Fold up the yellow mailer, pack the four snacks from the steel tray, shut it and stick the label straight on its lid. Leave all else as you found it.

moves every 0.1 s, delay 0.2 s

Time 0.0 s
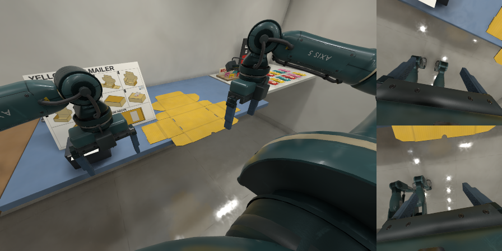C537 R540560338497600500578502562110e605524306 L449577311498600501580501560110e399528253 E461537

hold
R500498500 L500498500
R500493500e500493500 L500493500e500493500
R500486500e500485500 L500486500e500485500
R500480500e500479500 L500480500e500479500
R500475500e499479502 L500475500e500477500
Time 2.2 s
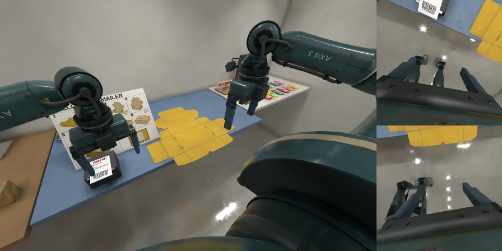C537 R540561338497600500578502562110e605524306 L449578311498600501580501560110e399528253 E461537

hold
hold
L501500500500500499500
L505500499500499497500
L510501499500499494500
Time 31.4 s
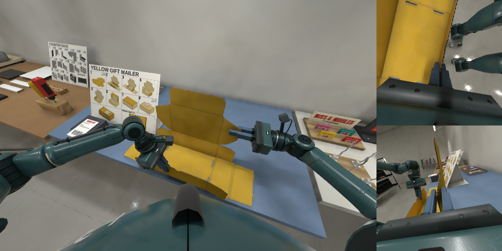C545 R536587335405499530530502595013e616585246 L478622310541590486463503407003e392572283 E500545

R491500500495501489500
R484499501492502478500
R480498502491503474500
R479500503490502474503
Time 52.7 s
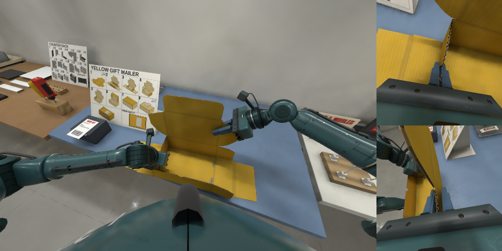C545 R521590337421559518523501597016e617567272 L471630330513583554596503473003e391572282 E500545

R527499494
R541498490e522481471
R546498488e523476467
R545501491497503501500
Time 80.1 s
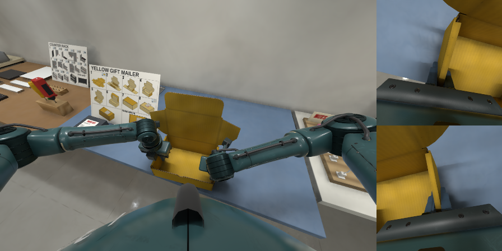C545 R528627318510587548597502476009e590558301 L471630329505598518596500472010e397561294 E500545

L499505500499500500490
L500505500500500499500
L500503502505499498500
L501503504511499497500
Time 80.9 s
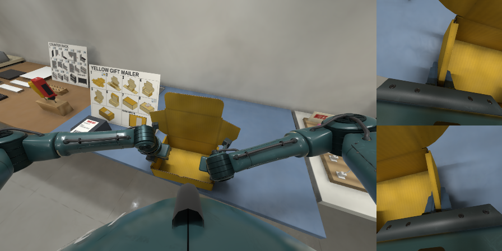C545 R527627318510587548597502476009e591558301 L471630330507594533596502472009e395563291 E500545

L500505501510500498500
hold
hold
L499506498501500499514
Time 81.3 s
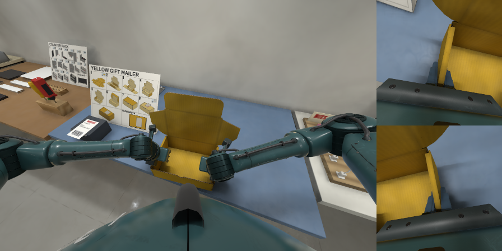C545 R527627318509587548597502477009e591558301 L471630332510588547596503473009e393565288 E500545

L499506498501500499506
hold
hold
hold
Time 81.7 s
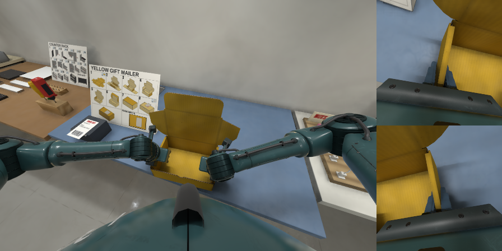C545 R527627318509587548597502477009e591558301 L472630332511588546596502473015e393565288 E500545

hold
L499503499502500500507
L499498499
L499492498501500500500
L499492499
L499496501
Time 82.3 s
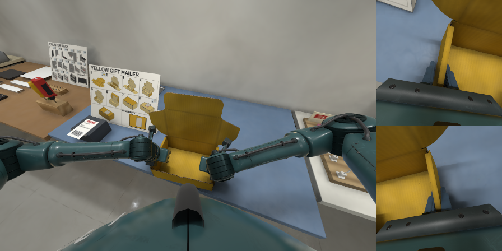C545 R527627318509587548597502477009e591558301 L472630331511588547596503473022e393565288 E500545

hold
hold
R500500500500500500514 L499481499496500501500e499486506
R500497500 L498462498493500502505e497475509
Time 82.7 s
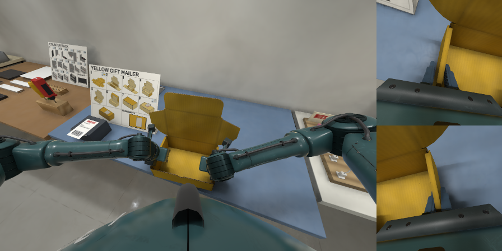C545 R527627318510587548597502476009e591558301 L471628331511587548596503473022e392565288 E500545

R500481499496500501500 L498452498491500502500e500472510
R500464498493500502505 L495454497489500503508e499473508
R499454497491500502500 L477460495484501504500
R501456495490500502506 L457468493479500505506
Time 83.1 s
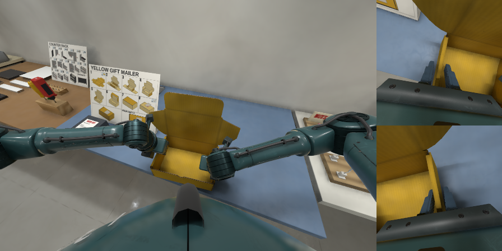C545 R527624318509588546597502476023e591556301 L471615331509591540596502473027e391556290 E500545

R505466490485501503500e516479494 L446471491476494504500
R511477485481500505505e521483488 L447472489475488503503
R517483484480498505500 L456473489477479500500
R522484486482495505500 L464475490479470498503
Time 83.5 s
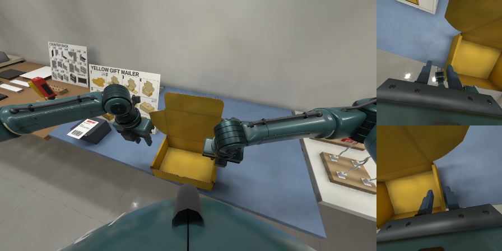C545 R528607316506595531597502476030e597546300 L456600328503599514597501475036e385546287 E500545

R526486492487490504500 L470478491482465498500
R530488497492486503500 L473479491483463497503
R532491502497484502500 L474480491484463497500
R532493504500483502504 L474480491484463497503
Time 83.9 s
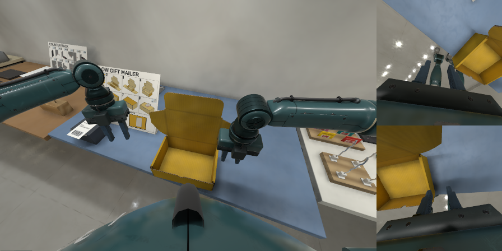C545 R537600310497600506598504483035e609541291 L439589324506599485599496515042e380542281 E500545

R532493506501483502500 L476480491484464497500
R532493506501482502500 L476480491484464497503e487493479
R532493507501482502497 L476480491484464497500e488493478
R532493506501482502500 L475480491484464497503e487495475
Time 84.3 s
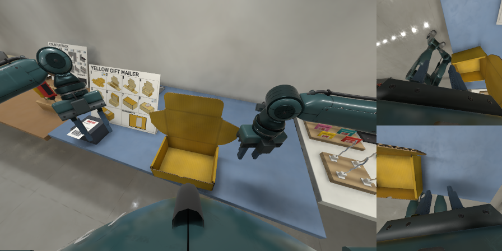C545 R550596312493600503599507507039e620540279 L428581321524592470576501565048e374540273 E500545

R532493506501482502500 L475481491484464497500
R532493506501482502500 L475481491484464497500
R532492506502482502500 L475479491484464497500
R532492506502482502500 L475479492484464497505
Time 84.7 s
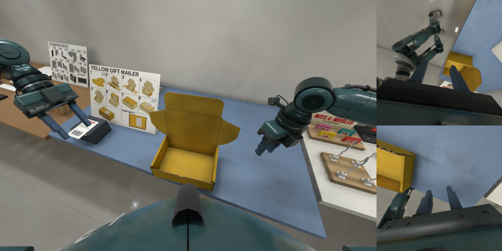C545 R564593315488599502594510533036e627539267 L417572318545583468533518593054e369538262 E500545

R532493505501482502500 L475480492484464497500
R530494505501483502500 L477481492485466497500
R519496503501490501500 L486488495491479498500
R507499501500496500500
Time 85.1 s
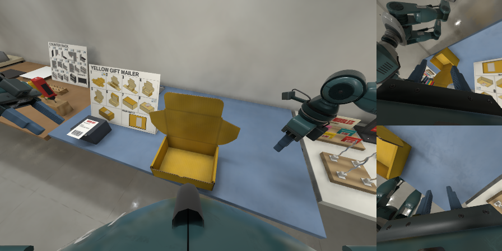C545 R577590318484599501581513557036e630538257 L405564314564574479483540590059e365537249 E500545

L500500500499499500500
L500501500
hold
L500500500
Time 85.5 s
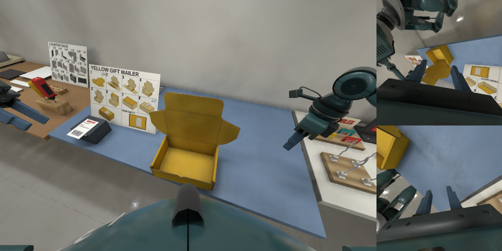C545 R582589319483599499575513564036e631538255 L402561312569571486468547582059e364537244 E500545

R500495500e500493499 L500496501e500495500
R500489500e500486499 L500489500e500488500
R500486500e500484499 L500486500e500485500
R500490500e500489499 L500489500e500489500
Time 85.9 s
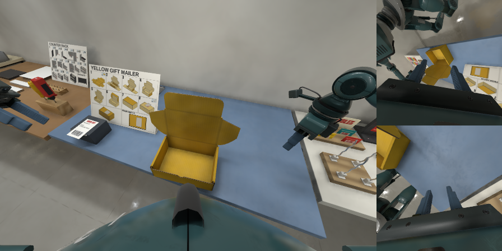C545 R581589319483599499575513564036e631538255 L402561312569571486468547582059e364537244 E500545

Le500495500
R500499500
hold
hold
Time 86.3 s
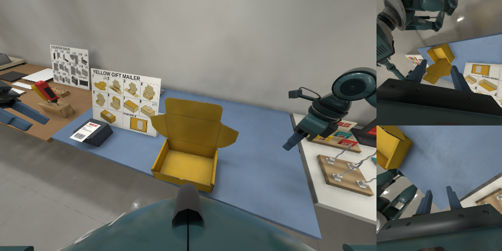C545 R581589319483599500575513564036e631538255 L402561312568572486468547582059e364537244 E500545

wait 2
B500502498
B501505495
B502509491
B502512488
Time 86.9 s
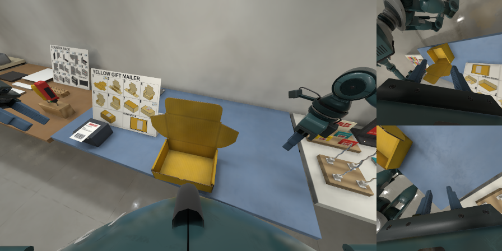C545 R581589319483599500575513564036e631538255 L401561312568572486468547582059e364537244 E500545

B502515485
B503518482
B504521479
B504524477
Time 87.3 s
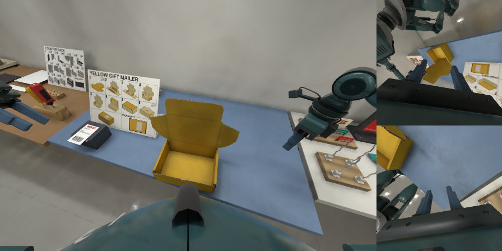C545 R581589319483599500575513564036e631538255 L402561312568572486468547582059e364537244 E500545

B504526474
B505529471
B505531469
B506533468
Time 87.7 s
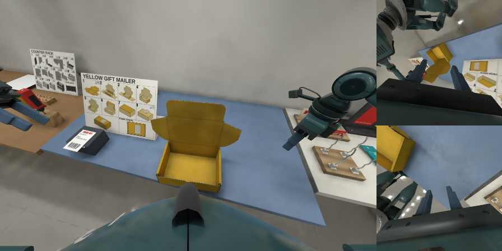C545 R581589319483599500575513564036e631538255 L402561312568572486468547582059e364537244 E500545

B506534466
B507536464
B507537463
B507538462
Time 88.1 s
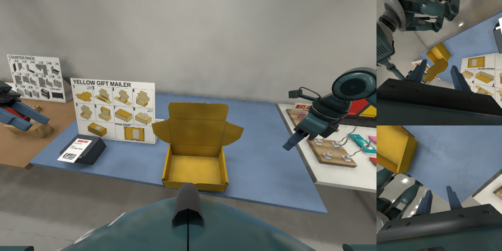C545 R582589319483599500575513564036e631538255 L402561312568572486468547582059e364537244 E500545

B507539462
B507540461
B507540460
B507540460
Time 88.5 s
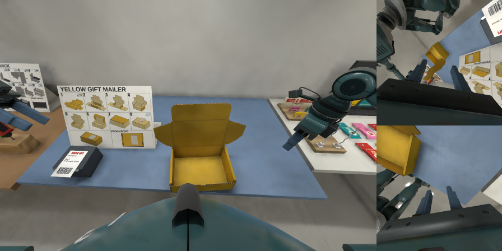C545 R581589319483599500575513564036e631538255 L402561312568572486468547582059e364537244 E500545

B507539461
B507538462
B507538462
B507537463
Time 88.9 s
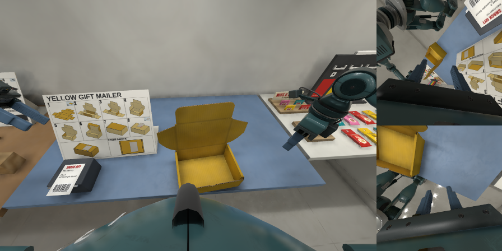C545 R582589319483599500575513564036e631538255 L402561312568571486468547582059e364537244 E500545

B507536464
B506534466
B506533467
B505530470
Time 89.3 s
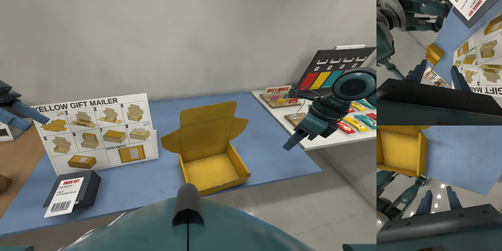C545 R582589319483599500575513564036e631538255 L402561312568571486468547582059e365537244 E500545

B505528472
B504526475
B504523477
B503520480
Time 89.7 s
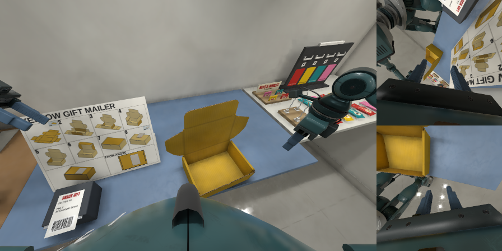C545 R582589319483599500575513564036e631538255 L402561312568571486468547582059e365537244 E500545

B503518482
B502515485
B502511489
B501508492
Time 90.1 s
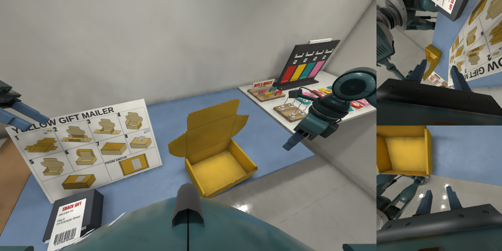C545 R581589319483599500575513564036e631538255 L402561312568571486468547582059e364537244 E500545

B501505495
hold
hold
hold
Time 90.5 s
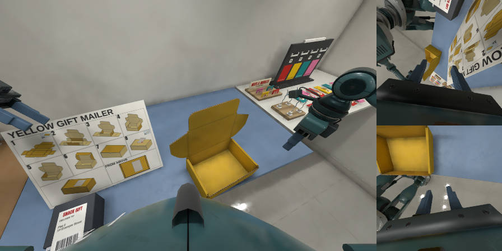C545 R582589319483599500575513564036e631538255 L402561312568571486468547582059e364537244 E500545

hold
hold
L489504519500500500496
L479507538500500500492
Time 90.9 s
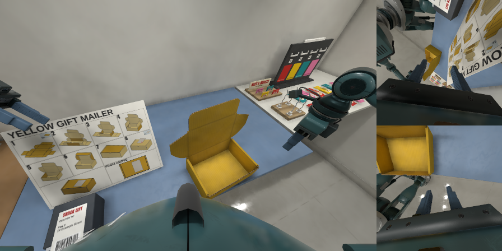C545 R582589319483599500575513564036e631538255 L402561312568571486468547582059e364537244 E500545

L475509548
L477512544499500500493
L486523525
L496534506500500500486
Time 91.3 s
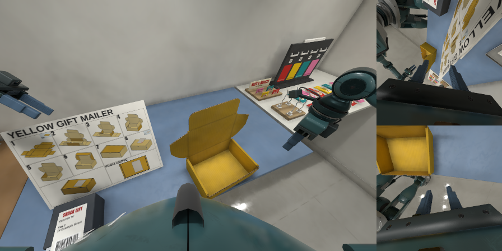C545 R582589319483599499575513564036e631538255 L393564327569571486468548582047e367538257 E500545

L502534494
L504526490
L503514493
hold
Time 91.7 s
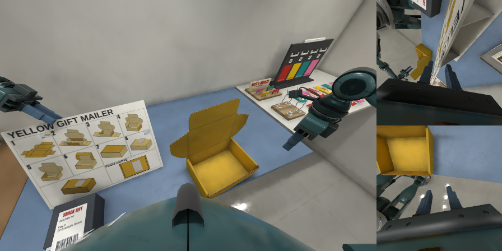C545 R582589319483599500575513564036e631538255 L392576330569571485468548582030e370541263 E500545

hold
L500500500500500500470
hold
hold
hold
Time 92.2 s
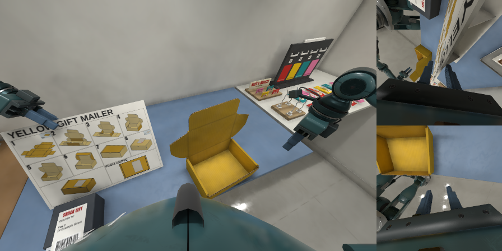C545 R582589319483599500575513564036e631538255 L392579329569571485468548582030e369541260 E500545

hold
hold
hold
hold
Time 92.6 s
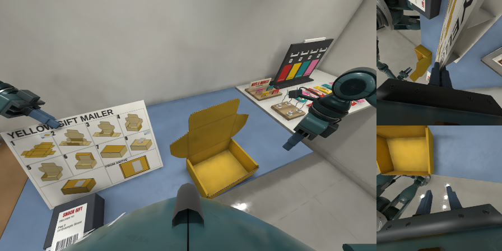C545 R581589319483599500575513564036e631538255 L392579329569571485468548582003e368541260 E500545

L507500504
L516500509
L529500516
L537500520e506498515
L541500522
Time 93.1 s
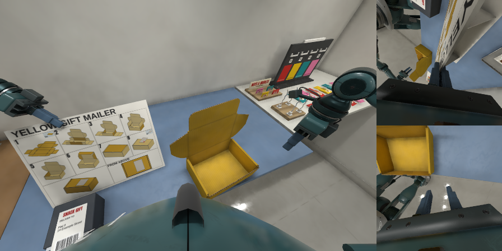C545 R582589319483599500575513564036e631538255 L395579330569571485468549582003e369542262 E500545

L542500522
L542500522
L542501521
L542501522
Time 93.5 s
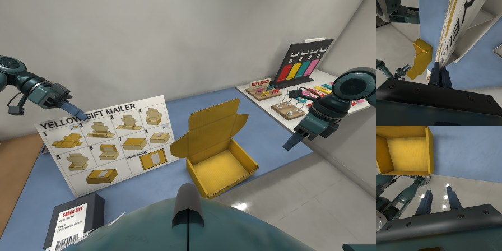C545 R582589319483599499575513564036e631538255 L412579339569571485468549581003e373542270 E500545

L542501522
L542501522
L542501522
L541500522
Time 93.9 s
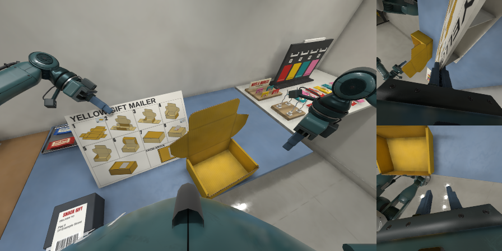C545 R581589319483599500575513564036e631538255 L430579348569571484468549581003e379543280 E500545

L541500522e524498524
L542499522e526497523
L542499521e529498524
L542499521e532498524
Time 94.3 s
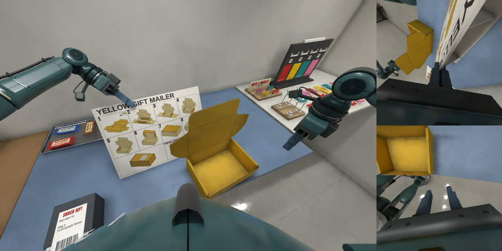C545 R582589319483599500575513564036e631538255 L447579357569571484469549581003e389543291 E500545

L540499521
L532499517
L522499511
L510499506
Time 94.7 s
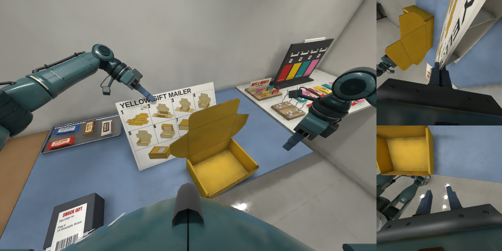C545 R582589319483599499575513564036e631538255 L465578366569571485468548582003e403542301 E500545

L503499502
hold
hold
hold
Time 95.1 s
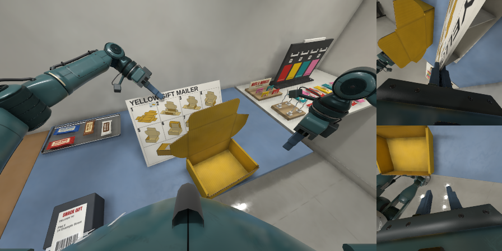C545 R581589319483599500575513564036e631538255 L471578370569571485468548582003e409542304 E500545

L500499500500500500523
hold
hold
hold
hold
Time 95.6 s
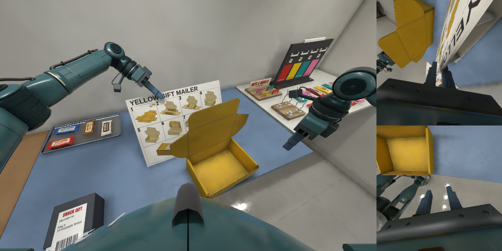C545 R581589319483599500575513564036e631538255 L471578370569571485468548582018e409542304 E500545

hold
L498497501500500500513
L490481509501500501500
L479465514502500503511
L464469505503501508500
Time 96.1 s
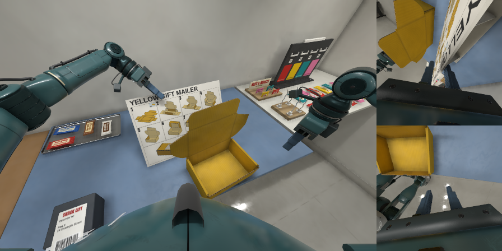C545 R581589319483599500575513564036e631538255 L471577370569571485468548582029e409542304 E500545

L451484492505502512500
L443494485506503513500e464484480
L442496482507503513500e461486475
L444497480506503514500
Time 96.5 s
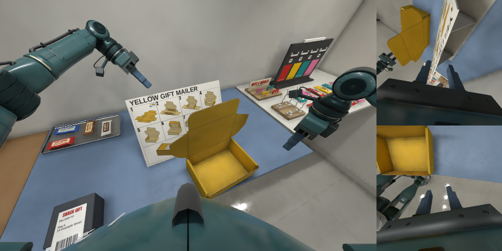C545 R581589319483599499575513564036e631538255 L456566371561578488465541584040e406534303 E500545

L445499481506503514500
L446507485506502513500
L446517488506502513500
L450529491505502512500
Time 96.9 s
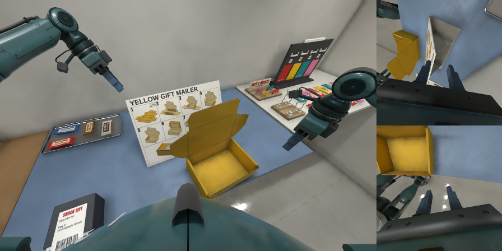C545 R581589319483599499575513564036e631538255 L432565364544590494462524589040e391530292 E500545

L455538494504502510500
L458542497504502510500e487510485
L458543497505502510500e487510485
L459541497505502510500e489510486
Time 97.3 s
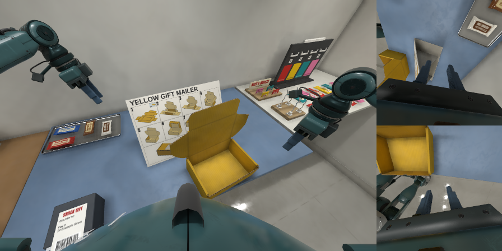C545 R582589319483599500575513564036e631538255 L411576360528596500461511592040e382533283 E500545

L458541497505502510500e490510488
L458541498505502510500
L458541499505501509500
L458541498505501509500
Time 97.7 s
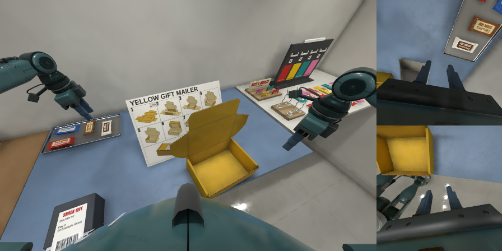C545 R582589319483599500575513564036e631538255 L393594358513599507464499593040e377537277 E500545

L458542497505502510500
L458542497505502510500
L460538497504501509500
L475523498503501506500
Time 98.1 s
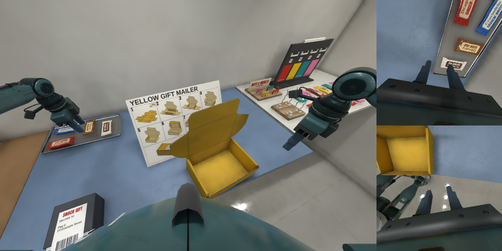C545 R582589319483599500575513564036e631538255 L375611357500599513467487594040e375543274 E500545

L492508500
L500500500
hold
L500502500500500500503
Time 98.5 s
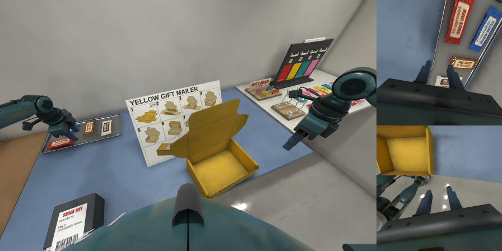C545 R582589319483599500575513564036e631538255 L364622357491598518470480593040e375547272 E500545

L501511501
L502520501500500500494e504505506
L502524500e505505508
L501524500500500500493e506508507
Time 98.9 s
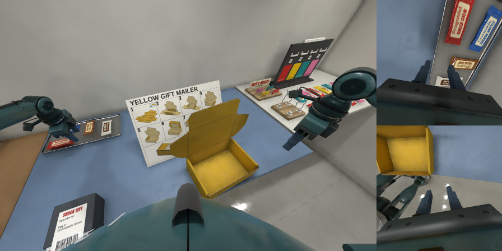C545 R581589319483599500575513564036e631538255 L364623357491598518470480593043e375547273 E500545

L501523499e505511505
L500520499
L500511500
L500503500
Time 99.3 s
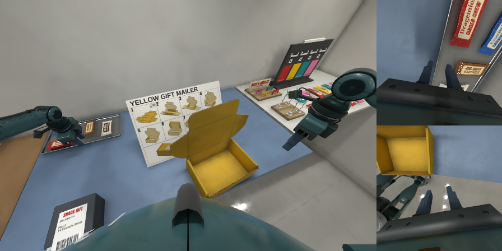C545 R582589319483599500575513564036e631538255 L365634357491598517470481593032e377551276 E500545

hold
L500500500500500500468
hold
hold
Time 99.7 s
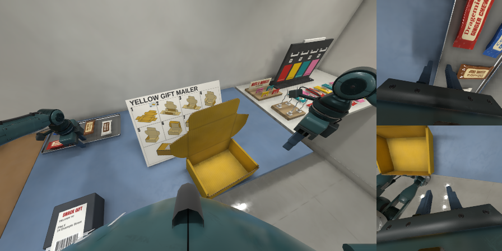C545 R581589319483599500575513564036e631538255 L365636357491598518470481593032e378552276 E500545

hold
hold
hold
hold
